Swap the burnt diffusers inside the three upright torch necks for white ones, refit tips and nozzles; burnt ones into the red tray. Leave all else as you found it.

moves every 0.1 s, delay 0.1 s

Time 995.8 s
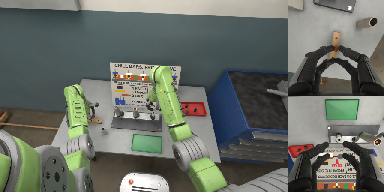C555 R517660346500600501400500509035t518475646i518525646m482525647r482475646e538619275 L409696352500600501507501400009t519513646i518488646m482494643r482506643e438627280 E505555

R540489492 L506467498i497512495
R542492491r500499500 L509465498i497512495
R543495491 L512463498i497512495
R544497490t500499500i500501500m500501500 L515463498i497512495
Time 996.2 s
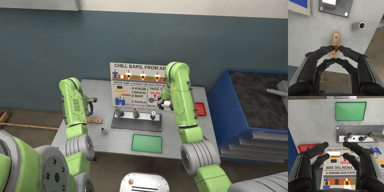C555 R533654343500600501400500509036t518474646i518526646m482526647r482474646e544616271 L411682352500600501507501400009t519513646i518488646m482494643r482506643e439624279 E505555

R544499490 L521463498i497512495
R543500491r500499500 L526465498i497512495
R543500491 L532468497i497512495
R542501491 L537472496i497512495
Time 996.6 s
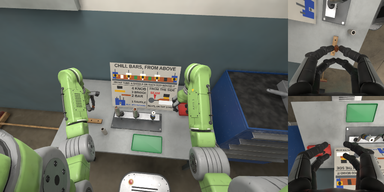C555 R552653340500600501400500509038t518473646i518527646m482527647r482473646e550615267 L420666351500600501507501400009t519513646i518488646m482494643r482506643e442619278 E505555

R538501490 L541476495i497512495
R534501490i500501500m500501500 L543480495i497512495
R529501491 L546484495i497512495
R524501493 L548487495i497512495
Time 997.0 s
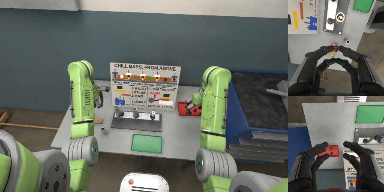C555 R568654336500600501400500508038t518473646i518527646m482527647r482473646e553615264 L437655349500600501507501400009t519513646i518488646m482494643r482506643e447615275 E505555

R519501494 L547490496i497512495
R514500496 L547493496i497512495
R508499497500500500500 L546495496i497512495
L545497496i497512495
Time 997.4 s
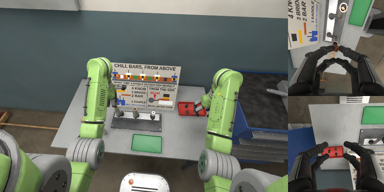C555 R577655334500600500400500508039t518473646i518528646m482528647r482473646e555615264 L457651348499600501507501400009t519513646i518488646m482494643r482506643e452614275 E505555

L546498496i497512495
L545499497i497512495
L543501496i497512495
L540503494i497512495
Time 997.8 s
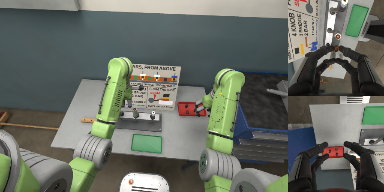C555 R578654333500600500400500509039t518473646i518528646m482528647r482473646e556614264 L478650347499600500507500400009t519513646i518488646m482494643r482506643e458614277 E505555

L538505494i497512495
L535507495i497512495
L532509496i497512495
L528511496i497512495
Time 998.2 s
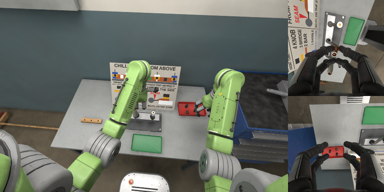C555 R578654333500600500400500509039t518473646i518528646m482528647r482473646e555614264 L495653345499600500507500400009t519513646i518488646m482494643r482506643e464617279 E505555

L523513496i497512495
L518515496i497512495
L512515497i497512495
L507515498i497512495
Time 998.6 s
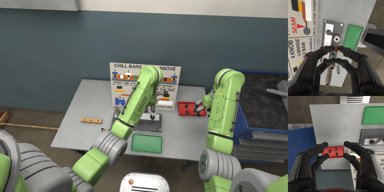C555 R578655333500600500400500509039t518473646i518528646m482528647r482473646e555614263 L505659343499600500507500400009t519513646i518488646m482494643r482506643e468621280 E505555

L504513499i497512495
L501509499i497512495
L500505499i497512495
Li497512495
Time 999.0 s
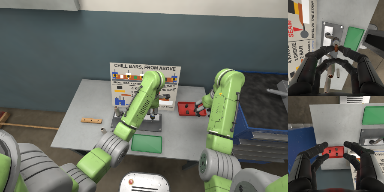C555 R578655333500600500400500509039t518473646i518528646m482528647r482473646e555614263 L508665343500600500507500400009t519513646i518488646m482494643r482506643e469625280 E505555

Li497512495
Li497512495
Li497512495
Li497512495
Li497512495
Li497512495
Li497512495
Li497512495
R498499499 L498500499i497512495
R497499500 L497500499i497512495
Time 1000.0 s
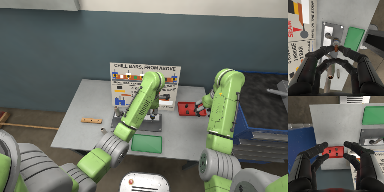C555 R578655333500600500400500509039t518473646i518528646m482528647r482473646e555614264 L508665343500600500507500400009t519513646i518488646m482494643r482506643e469625280 E505555

Li497512495
Re498487496 Li497512495e498482497
Li497512495
Li497512495
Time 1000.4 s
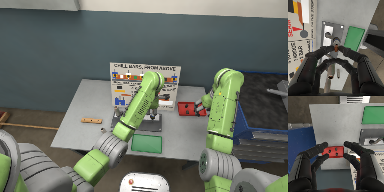C555 R577654334500600500400500508039t518473646i518528646m482528647r482473646e555614263 L507665343500600500507500400009t519513646i518488646m482494643r482506643e468622279 E505555

Li497512495
L499501499i497512495
L499502499i497512495
L499502499i497512495
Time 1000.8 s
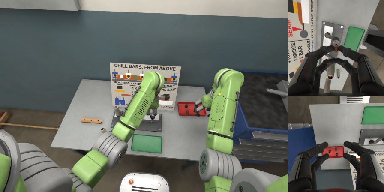C555 R577654334500600500400500509039t518473646i518528646m482528647r482473646e555614264 L508666343500600500507500400009t519513646i518488646m482494643r482506643e468621279 E505555

L499502499i497512495
L499502499i497512495
L499502498i497512495
Li497512495
